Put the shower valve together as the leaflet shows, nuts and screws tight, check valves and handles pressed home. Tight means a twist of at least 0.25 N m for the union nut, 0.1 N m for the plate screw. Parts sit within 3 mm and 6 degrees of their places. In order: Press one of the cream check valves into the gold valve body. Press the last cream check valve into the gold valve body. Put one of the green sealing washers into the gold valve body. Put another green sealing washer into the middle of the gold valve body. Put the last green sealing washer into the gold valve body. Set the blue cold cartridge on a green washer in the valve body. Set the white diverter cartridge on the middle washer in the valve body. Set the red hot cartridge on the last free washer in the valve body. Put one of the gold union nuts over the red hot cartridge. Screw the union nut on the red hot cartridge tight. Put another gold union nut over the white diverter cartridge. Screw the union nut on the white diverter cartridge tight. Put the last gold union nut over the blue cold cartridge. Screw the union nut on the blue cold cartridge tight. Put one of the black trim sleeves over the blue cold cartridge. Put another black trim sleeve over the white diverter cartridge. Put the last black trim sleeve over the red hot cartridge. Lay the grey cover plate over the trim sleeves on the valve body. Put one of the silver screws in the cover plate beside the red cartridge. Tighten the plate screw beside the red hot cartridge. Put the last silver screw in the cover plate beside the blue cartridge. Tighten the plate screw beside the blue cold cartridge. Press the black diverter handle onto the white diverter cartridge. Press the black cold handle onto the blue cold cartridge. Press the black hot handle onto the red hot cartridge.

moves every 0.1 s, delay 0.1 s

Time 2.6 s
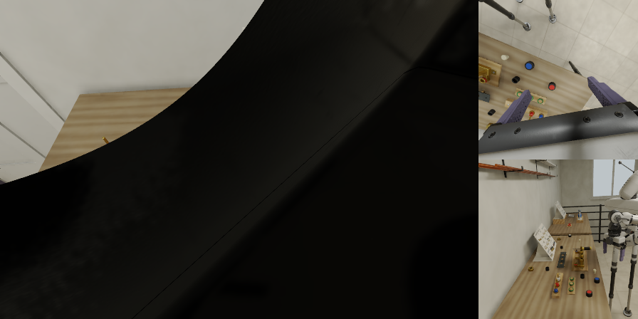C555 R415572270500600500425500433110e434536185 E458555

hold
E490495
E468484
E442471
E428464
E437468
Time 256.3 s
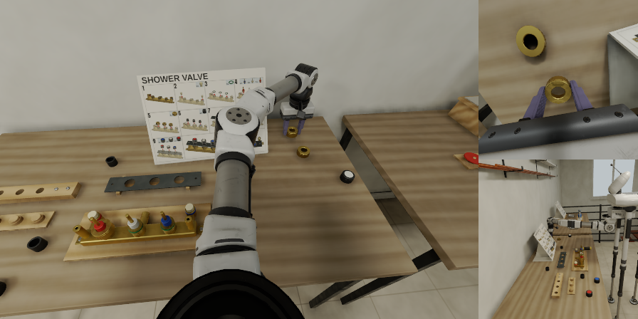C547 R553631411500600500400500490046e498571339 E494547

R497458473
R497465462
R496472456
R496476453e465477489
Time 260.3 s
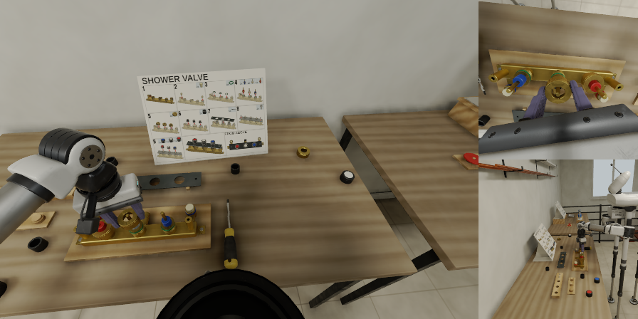C546 R433613314499600500408500460046e412562226 E494547

R500500500
R500502500
R500504500
R500505500
R500505500
R500504500
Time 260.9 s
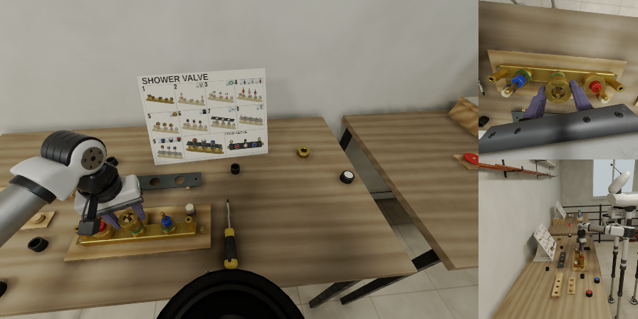C546 R433615314500600500408500460046e412563226 E494547

R500504500
R500504500
R500504500
R500504500
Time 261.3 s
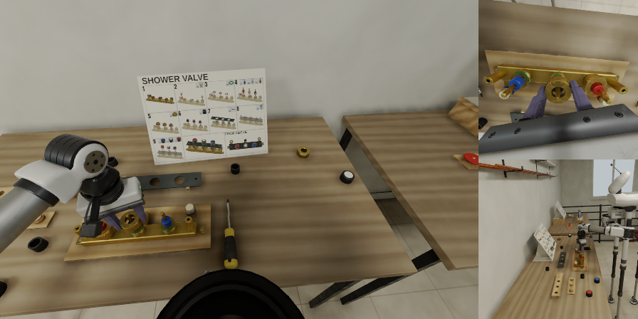C546 R433617314499600500408500460046e411563226 E494547

R500505500
R500505500
R500504500
R500504500
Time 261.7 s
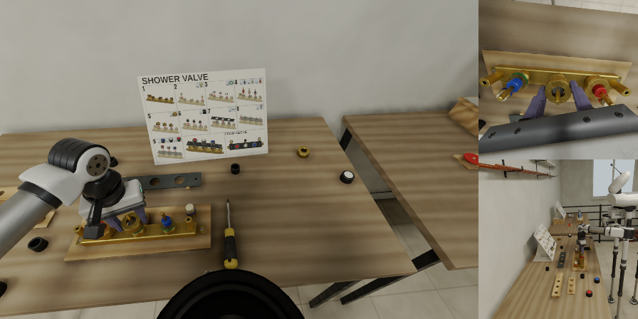C546 R433619314500600500408500460046e411564226 E494547

R501504500
R501505500
R500505500
R500505500
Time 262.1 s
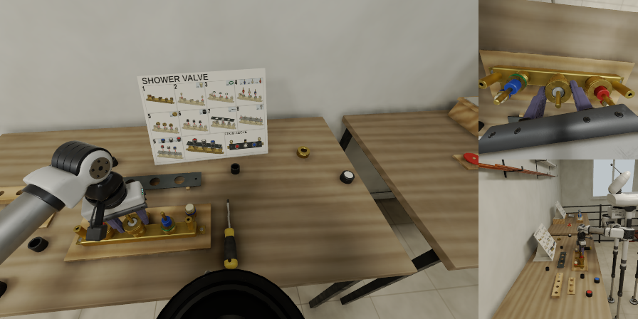C546 R433621314499600500408500460046e411565226 E494547

R500504500
R500504500
R500504500
R500503500
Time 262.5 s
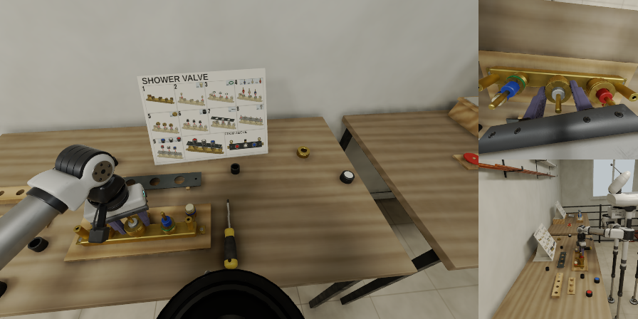C546 R433623314500600500408500460046e411566226 E494547

R500504500
R500500500
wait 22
R500500500500500500523
hold
hold
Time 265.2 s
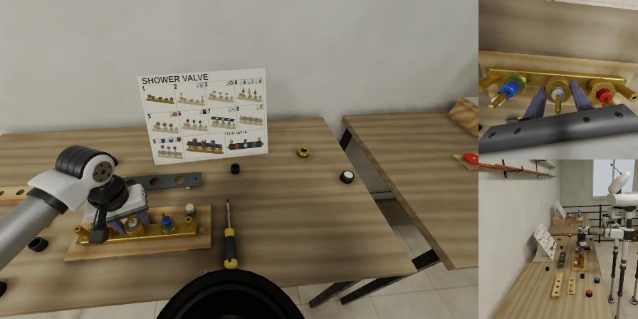C546 R433623314500600500408500460046e411566226 E494547

hold
hold
hold
hold
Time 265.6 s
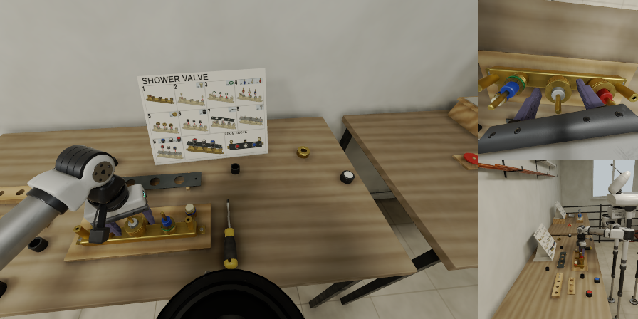C546 R433623314500600500408500460069e411566226 E494547

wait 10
R500500500500493500500
R500500500500481500500
R500500500500471500500
R500500500500467500500
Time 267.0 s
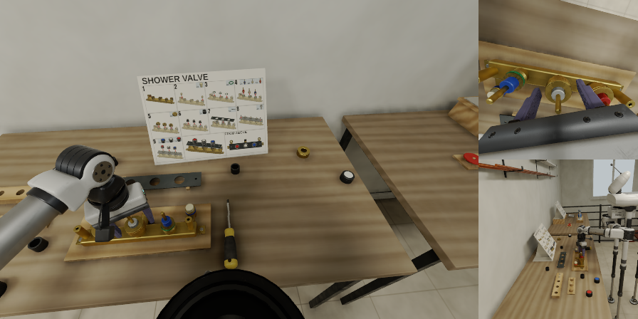C546 R433623314499600500416500446069e411566226 E494547

R500500500500467500500
R500500500500467500500
R500500500500467500500
R500500500500466500500
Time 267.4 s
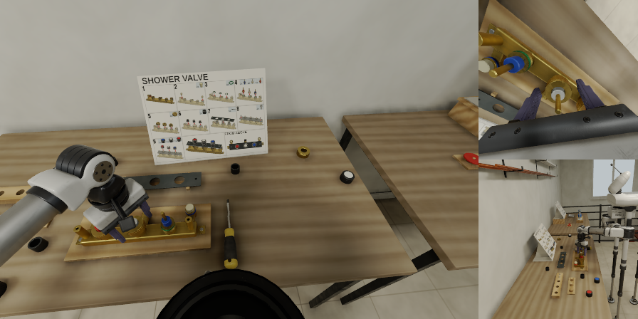C546 R433623314499600500449500414069e411564226 E494547

R500500500500467500500
R500500500500467500500
R500500500500467500500
R500500500500467500500
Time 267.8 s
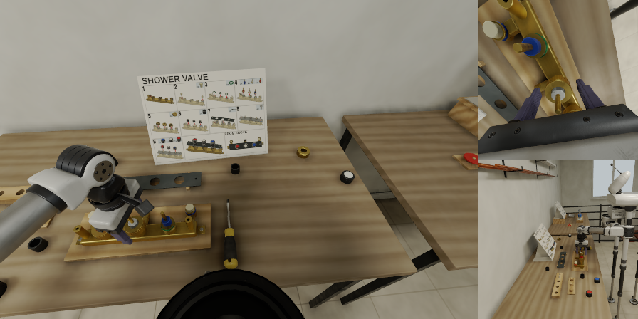C546 R433623314499600500493500400069e412561226 E494547

R500500500501467500500
R500500499501467500500
R500500499500467500500
R500500500500467500500
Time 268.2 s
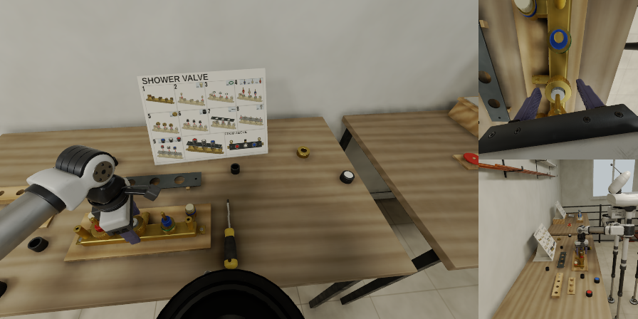C546 R433623314499600500539500408069e412559226 E494547

R500500501500466500500
R500500500500466500500
R500500500500467500500
R500500500500467500500
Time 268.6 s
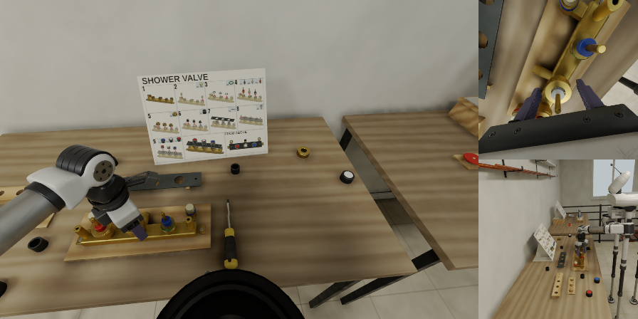C546 R432623314499600499576500436069e413556226 E494547

R501500500500467500500
R500500500500467500500
R500500500501467500500
R500500500501467500500
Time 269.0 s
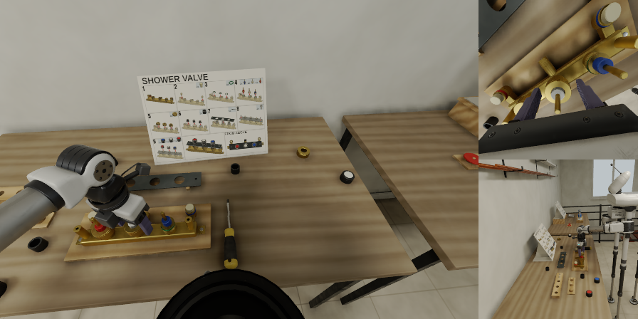C546 R432623314500600499597500476069e413552227 E494547

R500500500500467500500
R500500500500467500500
R500500500500467500500
R500500500500474500500
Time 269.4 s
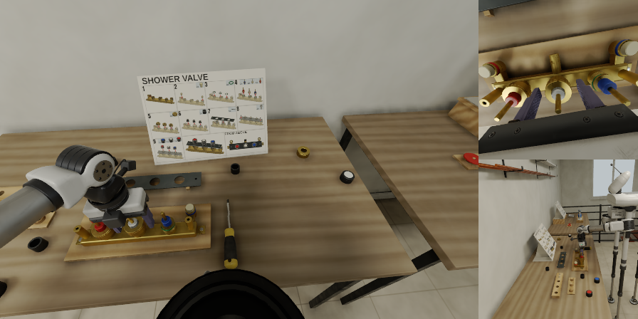C546 R432623314500600500597500522069e414549227 E494547

R500500500500500500500
hold
hold
hold
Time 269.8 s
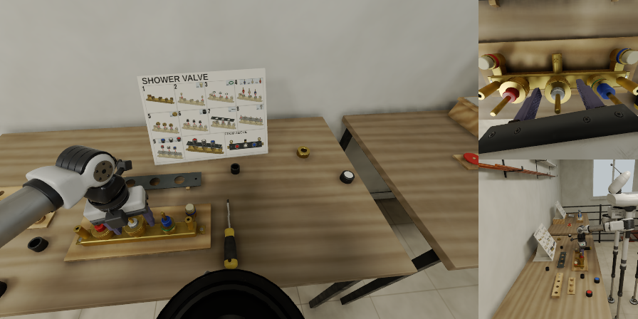C546 R433623314500600500596500528069e415548227 E494547

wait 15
Re498509499
Re494525498
Re491539498
Re491545499
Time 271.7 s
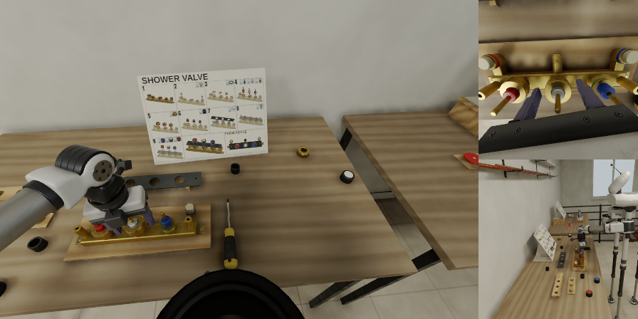C546 R432623314500600500596500528069e414552226 E494547

Re493546501
Re495546502
Re497545504
Re499545507
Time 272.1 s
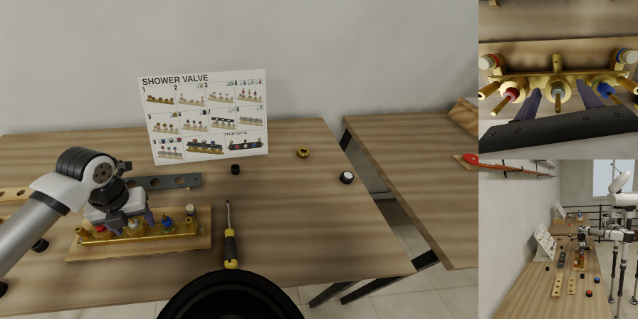C546 R432624314500600500596500528069e411571226 E494547

Re500545508
Re502543511
Re504543513
Re504532511
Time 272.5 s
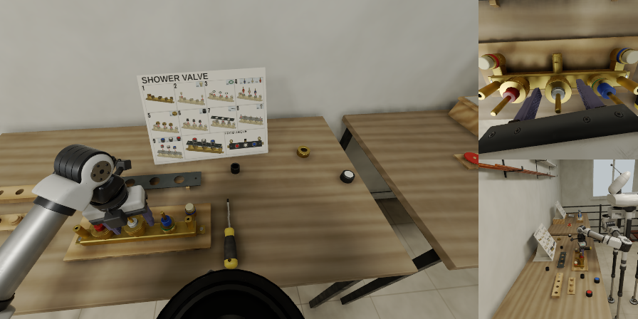C547 R434625310500600500596500527069e412591226 E494547

hold
hold
hold
hold
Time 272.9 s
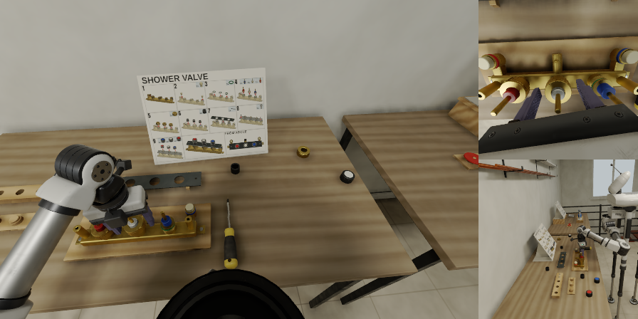C546 R433623314500600500596500528069e412596232 E494547

R500500500500495500500
R500500500500487500500
R500500500500480500500
R500500500500482500500
R500500500500490500500
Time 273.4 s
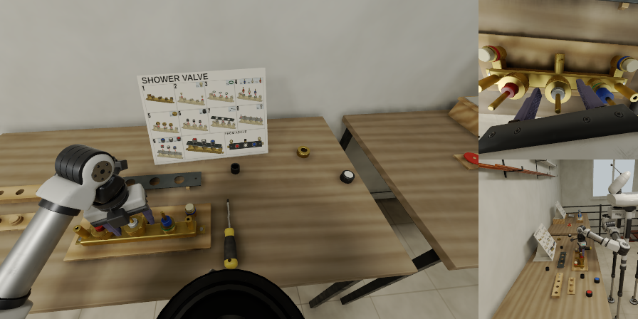C546 R433623314500600500591500542069e412596232 E494547

hold
hold
R500500500500500500500
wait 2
R499500500
hold
